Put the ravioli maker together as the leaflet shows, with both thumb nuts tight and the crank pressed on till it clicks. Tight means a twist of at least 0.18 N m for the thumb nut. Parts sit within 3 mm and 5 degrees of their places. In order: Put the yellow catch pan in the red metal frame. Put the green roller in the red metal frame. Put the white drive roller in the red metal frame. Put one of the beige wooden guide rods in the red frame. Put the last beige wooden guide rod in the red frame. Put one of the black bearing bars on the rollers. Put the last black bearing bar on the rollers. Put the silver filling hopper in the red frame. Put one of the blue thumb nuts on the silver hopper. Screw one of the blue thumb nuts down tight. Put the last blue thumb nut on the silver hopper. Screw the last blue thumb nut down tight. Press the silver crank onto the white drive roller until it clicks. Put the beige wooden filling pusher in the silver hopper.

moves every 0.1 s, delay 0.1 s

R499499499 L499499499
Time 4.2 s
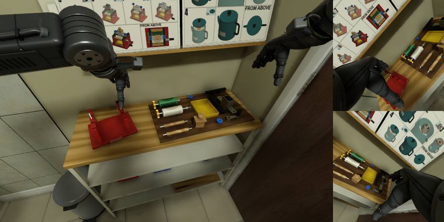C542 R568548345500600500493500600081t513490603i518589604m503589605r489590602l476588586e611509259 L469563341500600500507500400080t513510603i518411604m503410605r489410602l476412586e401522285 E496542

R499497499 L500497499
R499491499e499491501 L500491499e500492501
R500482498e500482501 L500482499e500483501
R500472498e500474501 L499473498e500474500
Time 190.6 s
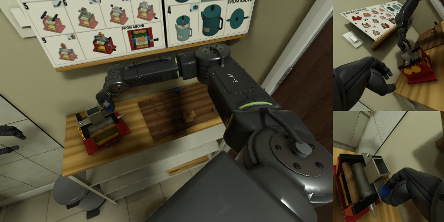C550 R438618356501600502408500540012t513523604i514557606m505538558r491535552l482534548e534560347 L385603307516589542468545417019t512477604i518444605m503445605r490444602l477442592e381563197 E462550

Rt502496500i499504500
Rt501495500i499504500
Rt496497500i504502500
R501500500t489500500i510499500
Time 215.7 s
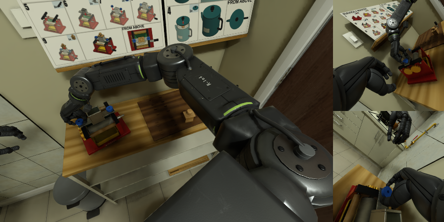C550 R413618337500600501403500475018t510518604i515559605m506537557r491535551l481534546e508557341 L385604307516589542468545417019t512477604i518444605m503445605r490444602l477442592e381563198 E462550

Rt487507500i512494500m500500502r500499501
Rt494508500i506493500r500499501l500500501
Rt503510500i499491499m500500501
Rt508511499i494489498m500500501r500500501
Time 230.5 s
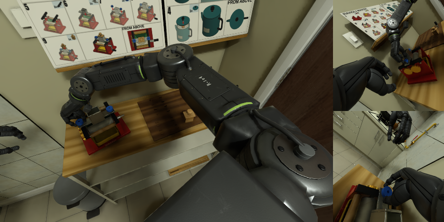C550 R413618337500600501403500475011t506522605i519553606m506537561r492534555l482533549e508558341 L385604307516589543468545417019t512477604i518444605m503445605r490444602l477442592e381563198 E462550

Rt509511497
Rt505500500i497501500
Rt503497500i498503500
Rt501495500i498505500
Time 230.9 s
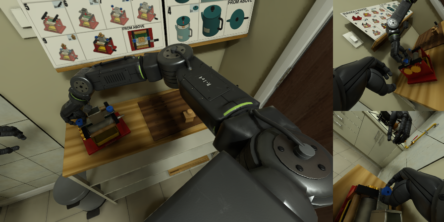C550 R413618337500600501403500475015t514520605i513557606m506537561r492534555l482533549e508557341 L385604307516589543468546417019t512477604i518444605m503445605r490444602l477442592e381563198 E462550

Rt497497500i501503500
Rt491499500i508501500
Rt486504500i514496500
Rt485507500i514493500
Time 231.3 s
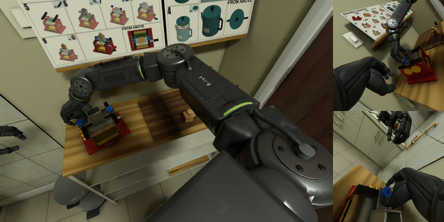C550 R413618337500600501403500475019t508517605i517559606m506537561r492534555l482533549e508557341 L385604307516589543468545417019t512477604i518444605m503445605r490444602l477442592e381563198 E462550

Rt492508500i508492500
Rt500510499i500491499
Rt507511499i494489498
Rt509511499i493490497
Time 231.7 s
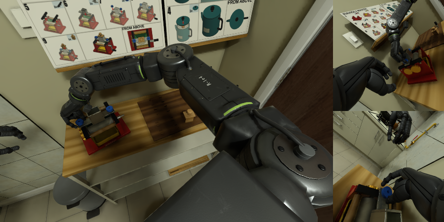C550 R414618337500600501403500475004t498525605i526548605m506537561r492534555l482533549e508557341 L385604307516589542468545417019t512477604i518444605m503445605r490444602l477442592e381563198 E462550

Rt509507500i495495498
Rt509507499
Rt510507499i496496498
Rt511508498i495496497
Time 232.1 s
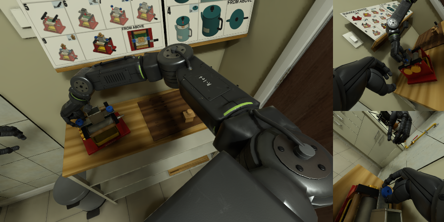C550 R413618337500600501403500475007t501524605i523549605m506537561r492534555l482533549e508557341 L385604307516589543468545417019t512477604i518444605m503445605r490444602l477442592e381563198 E462550

Rt511508498i494495498
Rt511509497i494494497
Rt510510497i494493498
Rt509511497
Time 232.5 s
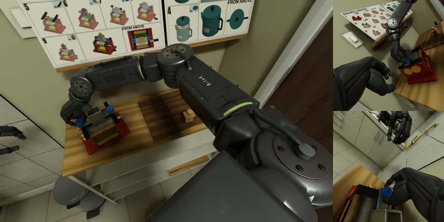C550 R413618337500600501403500475011t508521605i517553606m506537561r492534555l482533549e508558341 L385604307516589543468545417019t512477604i518444605m503445605r490444602l477442592e381563198 E462550

Rt507511497
Rt502498500i498503500
Rt501495500i499505500
Rt499495500
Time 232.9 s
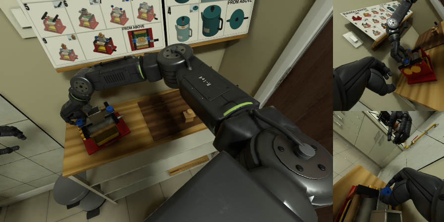C550 R413618337500600501403500475013t514521605i512556606m506537561r492534555l482533549e508558341 L385604307516589543468546417019t512477604i518444605m503445605r490444602l477442592e381563198 E462550

Rt493497500i505503500
Rt487501500i512499500
Rt484506500i515494500
Rt489508500i511492500
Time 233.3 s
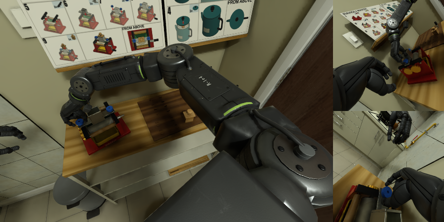C550 R413618337500600501403500475016t502519605i524558606m506537561r492534555l482533549e508557341 L385604307516589543468545417019t512477604i518444605m503445605r490444602l477442592e381563198 E462550

Rt497509500i503491499
Rt505511499i496490498
Rt508512499i493489497
Rt510508499i495493498
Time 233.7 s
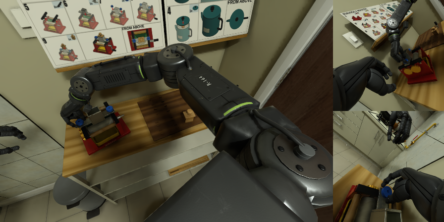C550 R413618337500600501403500475005t498525605i526548605m506537561r492534555l482533549e508557341 L385604307516589542468545417019t512477604i518444605m503445605r490444602l477442592e381563198 E462550

Ri496495498
Rt510507499i495495498
Rt511507499i495495498
Rt512508498i494495497
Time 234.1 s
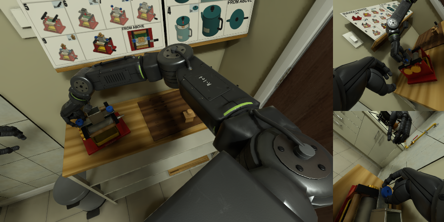C550 R413618337500600501403500475007t501524605i523550605m506537561r492534555l482533549e508557341 L385604307516589542468545417019t512477604i518444605m503445605r490444602l477442592e381563198 E462550

Rt512509498i494494497
Rt512510497i494493497
Rt510511497i495492497
Rt508511497
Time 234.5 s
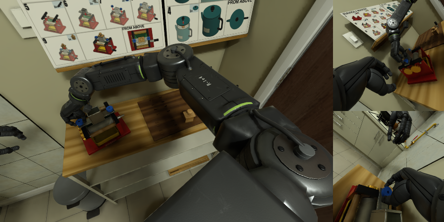C550 R413618337500600501403500475012t510521605i516554606m506537561r492534555l482533549e508558341 L385604307516589543468546417019t512477604i518444605m503445605r490444602l477442592e381563198 E462550

Rt503499500i497502500
Rt502496500i499504500
Rt501495500i499505500
Rt497497500i503503500
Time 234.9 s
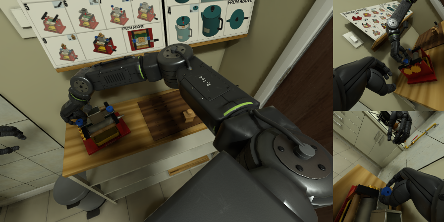C550 R413618337500600501403500475016t514519605i513558606m506537561r492534555l482533549e508557341 L385604307516589543468546417019t512477604i518444605m503445605r490444602l477442592e381563198 E462550

Rt489500500i509500500
Rt484505500i514495500
Rt486507500i513493500
Rt493508500i506492500
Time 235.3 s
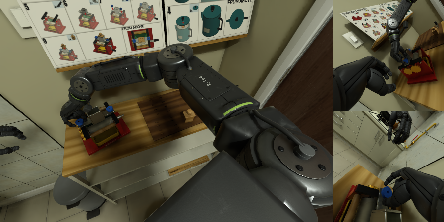C550 R413618337500600501403500475015t501519605i524557606m506537561r492534555l482533549e508557341 L385604307516589543468545417019t512477604i518444605m503445605r490444602l477442592e381563198 E462550

Rt502510499i498491498
Rt508512499i494489498
Rt510509500i494492498
Rt509507499
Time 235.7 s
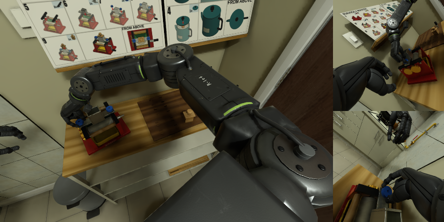C550 R413618337500600501403500475004t499526605i525548605m506537561r492534555l482533549e508557341 L385604307516589542468545417019t512477604i518444605m503445605r490444602l477442592e381563198 E462550

Rt509507499i496495498
Rt510507498i496495497
Rt511508498i495496497
Rt512509498i494496498
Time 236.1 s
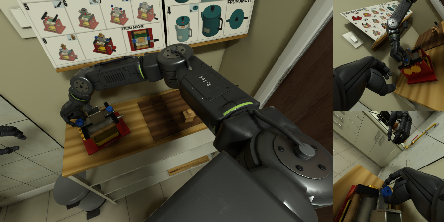C550 R413618337500600501403500475007t502523605i523549605m506537561r492534555l482533549e508558341 L385604307516589542468545417019t512477604i518444605m503445605r490444602l477442592e381563198 E462550

Rt511509498i493495498
Rt510510497i494493498
Rt508511497
Rt504500499i497501500
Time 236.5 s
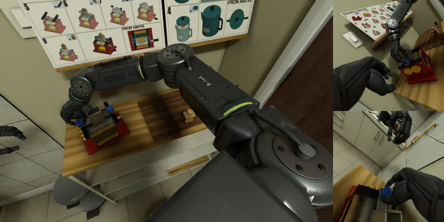C550 R413618337500600501403500475012t511521605i514554606m506537561r492534555l482533549e508558341 L385604307516589543468546417019t512477604i518444605m503445605r490444602l477442592e381563198 E462550

Rt502497500i498503500
Rt501495500i498505500
Rt499496500i501504500
Rt493498500i507502500
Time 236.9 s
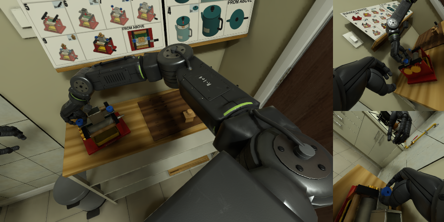C550 R413618337500600501403500475017t514518605i512558606m506537561r492534555l482533549e508558341 L385604307516589543468545417019t512477604i518444605m503445605r490444602l477442592e381563198 E462550

Rt486503500i513498500
Rt484507500i514494500
Rt490508500i509492500
Rt499509500i502491499
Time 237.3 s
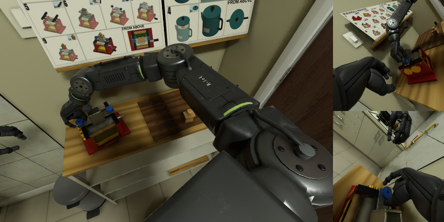C550 R413618337500600501403500475014t499520605i526556606m506537561r492534555l482533549e508557341 L385604307516589543468545417019t512477604i518444605m503445605r490444602l477442592e381563198 E462550

Rt506511499i495489498
Rt509512499i493489497
Rt509508499i495494498
Rt510507500
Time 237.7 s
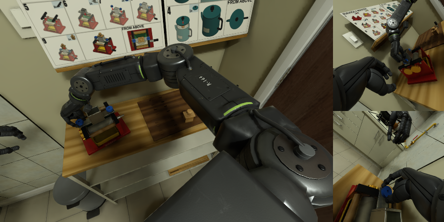C550 R413618337500600501403500475005t499525605i524548605m506537561r492534555l482533549e508557341 L385604307516589542468545417019t512477604i518444605m503445605r490444602l477442592e381563198 E462550

Rt510507499i495495498
Rt511508498i494495497
Rt511509497i494495497
Rt511509497i494494497
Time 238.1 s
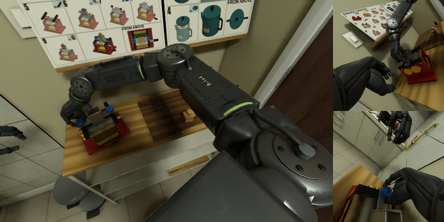C550 R413618337500600501403500475009t504522605i521551605m506537561r492534555l482533549e508557341 L385603307516589543468545417019t512477604i518444605m503445605r490444602l477442592e381563198 E462550

Rt510510497i494493497
Rt509511497
hold
Rt502499500i498502500
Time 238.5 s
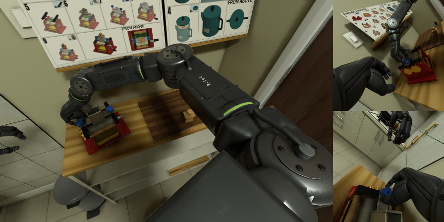C550 R413618337500600501403500475012t513522604i513554605m506537561r492534555l482533549e508558341 L385604307516589543468546417019t512477604i518444605m503445605r490444602l477442592e381563198 E462550

R502499501t501495500i499505500
Rt499495500i499505500
Rt494497500i504503500
Rt488501500i511500500
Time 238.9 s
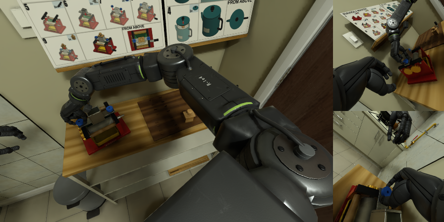C550 R413618337500600501403500475018t513517604i513559605m506537561r492534555l482533549e508558341 L385604307516589543468545417019t512477604i518444605m503445605r490444602l477442592e381563198 E462550

Rt484505500i514495500
Rt487507500i512493500
Rt495508500i505492500
Rt504510500i498490499
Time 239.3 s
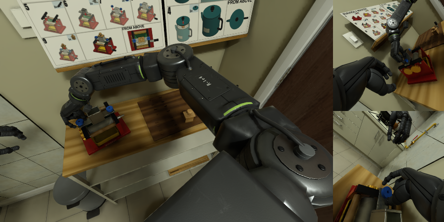C550 R413618337500600501403500475011t497522605i528554606m506537561r492534555l482533549e508558341 L385604307516589543468546417019t512477604i518444605m503445605r490444602l477442592e381563198 E462550

Rt508512499i493489497
Rt510509500
Rt509507499
Rt510507499i496495498
